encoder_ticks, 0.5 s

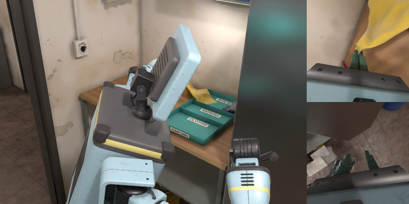R joints 102 46 -58 125 -94 103 48, 432 -178 201, 26 13 -96, 45 -89 0, 43. L joints 104 90 -93 49 -105 39 -60, 363 941 108, 37 63 -68, -34 -59 -73, 2. Torso joints 454. Base. Camera 63 -954 969, 6 88 -47, 100 -6 0
3211,2571,1384,3466,981,3223,2591,43,3226,3071,995,2604,852,2492,1365,2,454,0,0,2048

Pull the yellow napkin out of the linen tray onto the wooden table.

3211,2571,1384,3466,982,3222,2591,43,3246,3064,1025,2634,797,2532,1388,0,454,0,0,2048
